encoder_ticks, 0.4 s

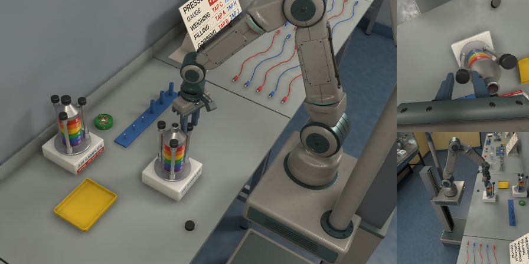R joints 1 18 17 125 -9 38 -143, 441 93 240, 0 -1 -100, 26 97 -1, 34. Torso joints 614. Base. Camera -51 996 1249, 32 -63 -71, -85 -52 8
2057,2250,2237,3470,1950,2485,420,34,614,0,0,2048

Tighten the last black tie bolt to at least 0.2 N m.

2140,2258,2331,3472,1907,2488,97,29,614,0,0,2048
